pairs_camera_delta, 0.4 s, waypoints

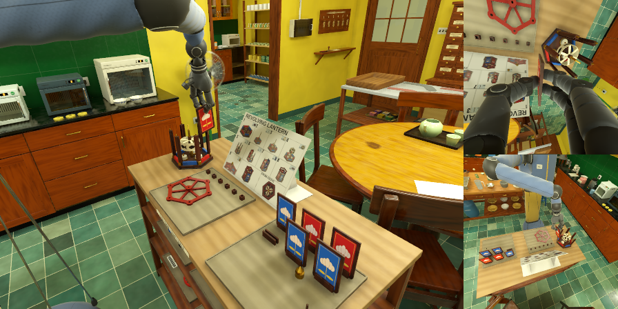R -118 -198 1159, 3 70 71, -66 -52 54, 0, tips 0 -12 175, 15 10 177, -15 9 178. Base. Camera 679, -5 -89 -45

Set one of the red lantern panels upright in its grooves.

position x=-72 y=-75 z=+110 rotation rx=+6.9 ry=+16.7 rz=+19.9 thumb thumb_x=+0 thumb_y=+19 thumb_z=-9 index index_x=+0 index_y=-14 index_z=-7 middle middle_x=+0 middle_y=-15 middle_z=-6
